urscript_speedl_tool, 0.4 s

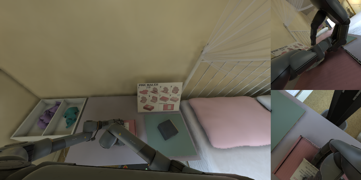R -90 722 212, 10 61 78, 19 76 -62, 27, tips 15 14 124, 24 56 124, 6 60 124, -14 62 121. L -152 777 268, 48 88 8, -84 48 -25, 21, tips 101 -69 63, 29 -107 123, 6 -107 124, -18 -107 121. Base. Head 3 48. Camera 1596, 0 74 67, 100 0 0

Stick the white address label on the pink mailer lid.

speedl(in_tool([0.002, 0.003, -0.014, 0.00, 0.00, 0.00]), a=5) # right
rq_move(178) # right
set_thumb([0.000, 0.000, 0.000]) # right
set_index([0.000, 0.012, 0.000]) # right
set_middle([0.000, 0.000, 0.000]) # right
set_ring([0.000, 0.000, 0.000]) # right
speedl(in_tool([0.000, 0.000, 0.000, 0.00, 0.00, 0.00]), a=5) # left
rq_move(200) # left
set_thumb([0.000, 0.000, 0.000]) # left
set_index([0.000, 0.000, 0.000]) # left
set_middle([0.000, -0.003, 0.002]) # left
set_ring([0.000, 0.000, 0.000]) # left
set_base([0.000, 0.000, 0.000])
set_head([0.00, 0.00])
